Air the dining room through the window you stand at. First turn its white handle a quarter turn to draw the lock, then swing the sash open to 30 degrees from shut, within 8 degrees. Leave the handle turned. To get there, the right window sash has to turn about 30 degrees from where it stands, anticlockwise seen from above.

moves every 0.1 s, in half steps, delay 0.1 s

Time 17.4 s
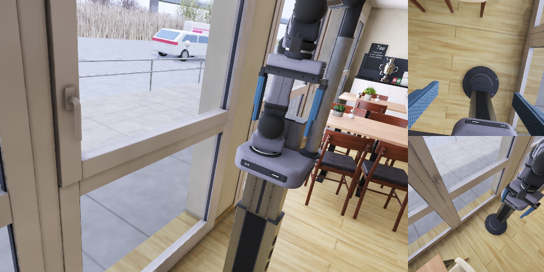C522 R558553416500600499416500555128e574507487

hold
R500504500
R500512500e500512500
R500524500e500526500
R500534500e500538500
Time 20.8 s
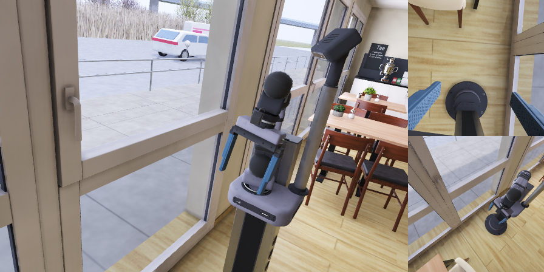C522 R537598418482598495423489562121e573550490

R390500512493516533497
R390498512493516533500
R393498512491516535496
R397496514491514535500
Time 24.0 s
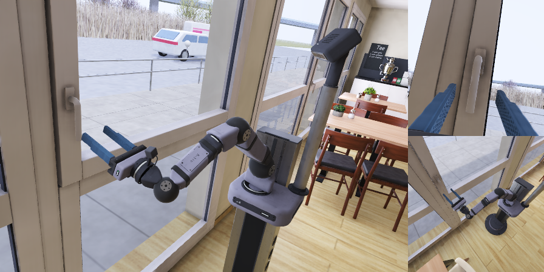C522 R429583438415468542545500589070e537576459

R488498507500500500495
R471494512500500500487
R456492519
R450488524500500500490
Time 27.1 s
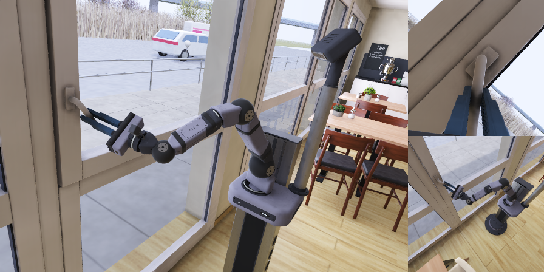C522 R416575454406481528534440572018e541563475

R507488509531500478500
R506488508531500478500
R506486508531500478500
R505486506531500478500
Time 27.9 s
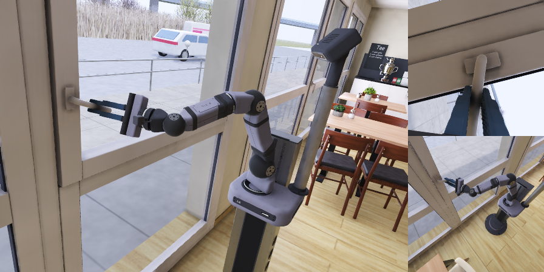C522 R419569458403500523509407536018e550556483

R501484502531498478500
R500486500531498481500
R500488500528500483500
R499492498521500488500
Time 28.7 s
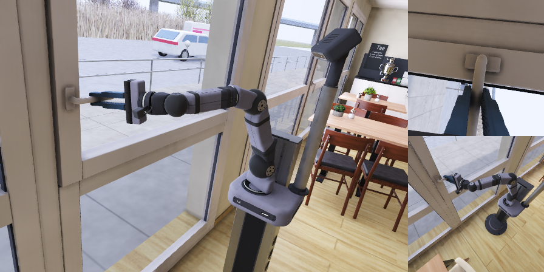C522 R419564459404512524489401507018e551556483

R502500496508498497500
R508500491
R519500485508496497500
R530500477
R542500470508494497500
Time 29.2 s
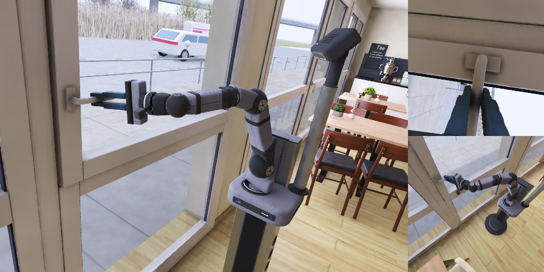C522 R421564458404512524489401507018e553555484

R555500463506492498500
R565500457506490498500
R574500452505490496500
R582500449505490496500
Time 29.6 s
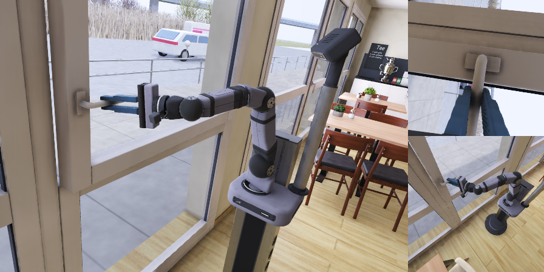C522 R432564452403512519489401506018e560552486

R586500448506488498500
R589498448506488498500
R590498450506488498500
R592498451506488498500
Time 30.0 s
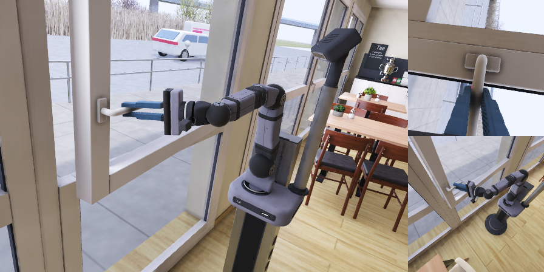C522 R451564442401512512489401505018e570550492

R590498453506488498500
R591498454506488498500
R592498456506488498500
R594498457506488498500
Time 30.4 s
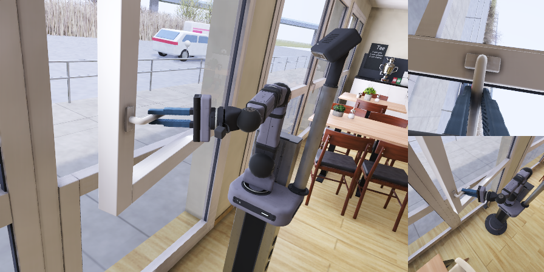C522 R472564434401512504488401504018e576549499

R594496457506488498500
R593496460506488498500
R595496462504488499500
R596496463506488501500
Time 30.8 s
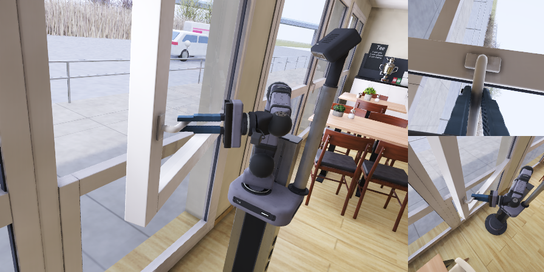C522 R493564427401512496487401503018e578549504

R596496463504488499500
R595496466504488499500
R595494466504488499500
R597494468506488501500
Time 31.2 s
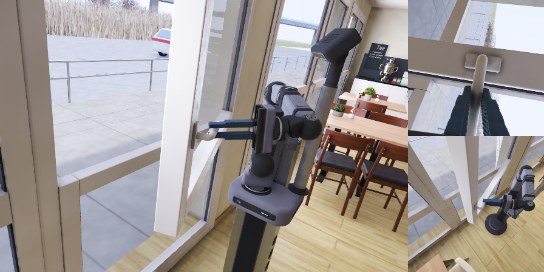C522 R515565423401513488487401501018e576549505

R598494469504486502500
R593494473504488502500
R586494474503488500500
R573494476503488500500
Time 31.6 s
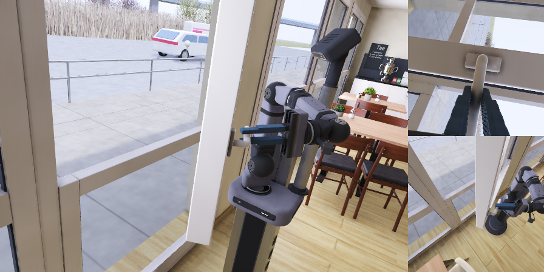C522 R537565419403513481487401500018e576549501

R561494478504490502500
R550494479504492502500
R541494481504492502500
R531494481503492500500
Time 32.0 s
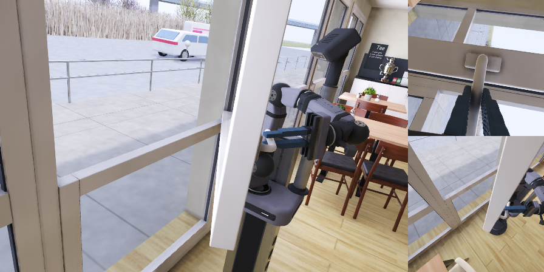C522 R551565418404513477487401499018e578549497

R521494481
R512494483
R506494482
hold
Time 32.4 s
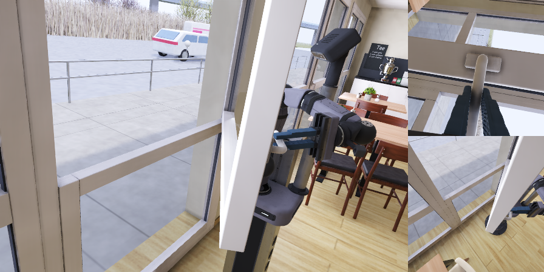C522 R557565418404513474487401499018e579549496

hold
hold
R499502493500500500500
hold
hold
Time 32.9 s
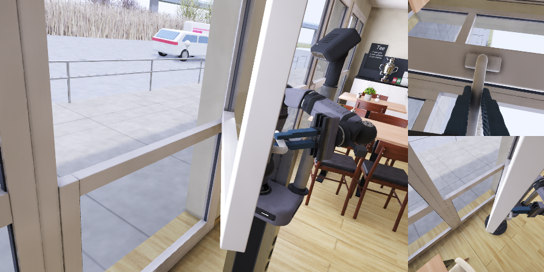C522 R557565418404513474487401500018e579549496

hold
R500500497500500500500
hold
hold
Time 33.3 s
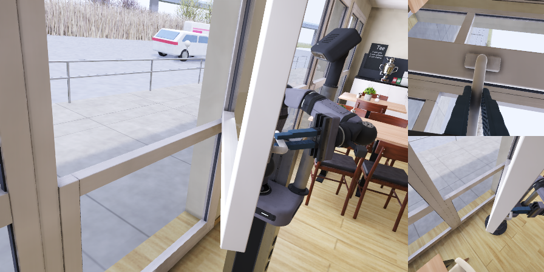C522 R557565418404513475487401501018e579549496

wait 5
R499500498500500500520
hold
R500498500
hold
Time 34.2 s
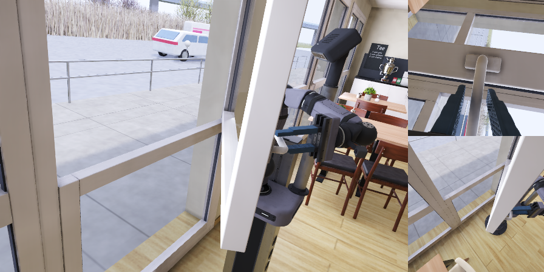C522 R557565418404513474487401501038e579549496

R502500499500500500504
R511498489506494501500
R526494478507488502514
R546494472504484502500
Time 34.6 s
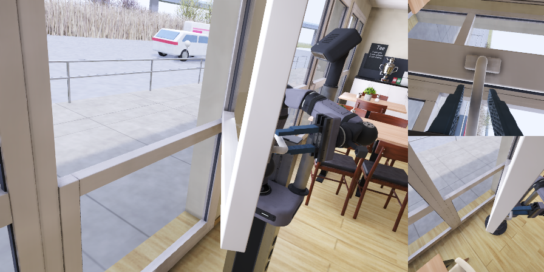C522 R558565417405513473487401499042e580549496

R565498470500482500524
R578500467500480500500
R584500465500478500515
R578500470500478500500
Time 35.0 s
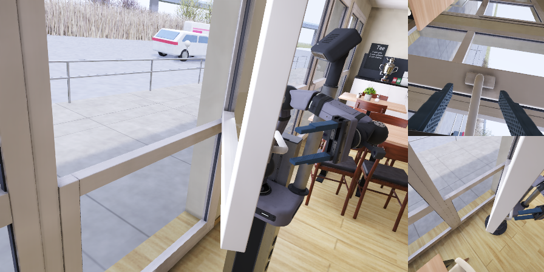C522 R571564411409513461488401495080e583550492

R566500474500482500505
R546500482500486500500
R530500487500490500500
R514500495
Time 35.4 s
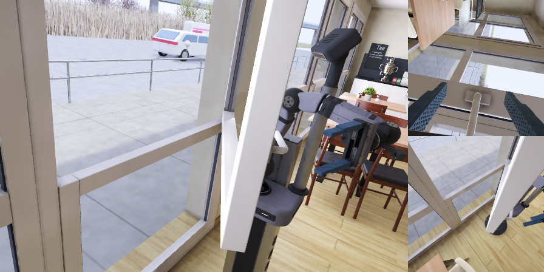C522 R586564405415513449489401494100e588551490

hold
hold
hold
hold
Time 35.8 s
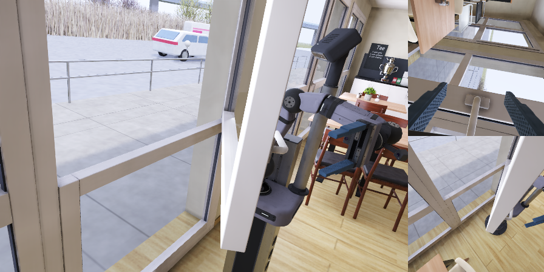C522 R588564405416513448489401494100e589551490

hold
hold
hold
hold
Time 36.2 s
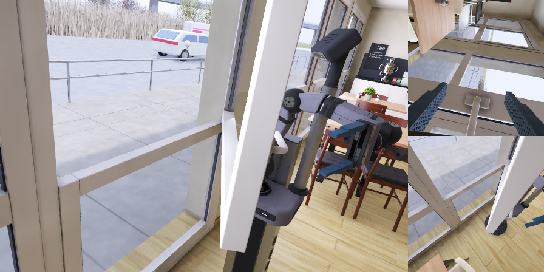C522 R588564405416513448489401494100e589551490

hold
hold
hold
hold
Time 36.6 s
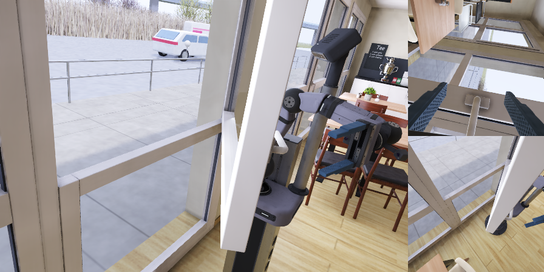C522 R588564405416513448489401494100e589551490

done
